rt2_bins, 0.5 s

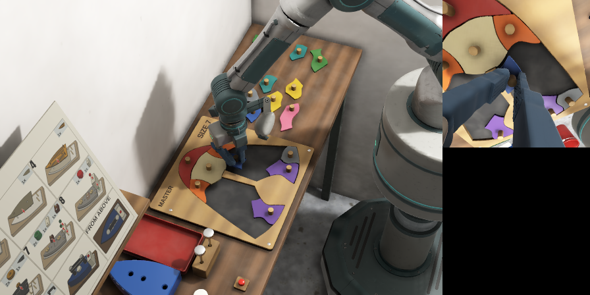R 483 284 51, -5 -6 -100, -68 -72 8, 13. Camera 76 1197 1336, 28 -56 -78, -92 -39 -5

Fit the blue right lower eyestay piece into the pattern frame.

0 128 129 116 128 128 128 232
